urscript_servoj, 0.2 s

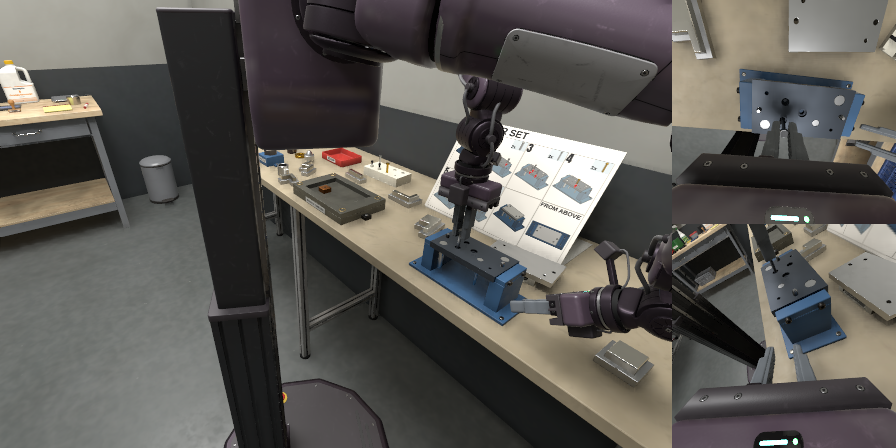R joints 78 41 -130 73 -28 58 -144, 409 -167 66, -39 72 -57, 92 28 -28, 26. L joints 88 14 -112 107 -66 -9 30, 358 3 128, 1 -4 -100, 48 -88 4, 11. Torso joints 916. Base. Camera -7 -592 510, 13 86 -49, 99 -15 1
servoj([1.3578, 0.7114, -2.2707, 1.2711, -0.4890, 1.0050, -2.5125]) # right
rq_move(195) # right
servoj([1.5354, 0.2458, -1.9610, 1.8652, -1.1573, -0.1567, 0.5216]) # left
rq_move(230) # left
set_torso([0.916])
set_base([0.000, 0.000, 0.0000])

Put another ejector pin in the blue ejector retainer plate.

servoj([1.5182, 0.2360, -1.9723, 1.8458, -1.1439, -0.1696, 0.5118]) # left
rq_move(255) # left
set_base([0.000, 0.000, -0.0001])
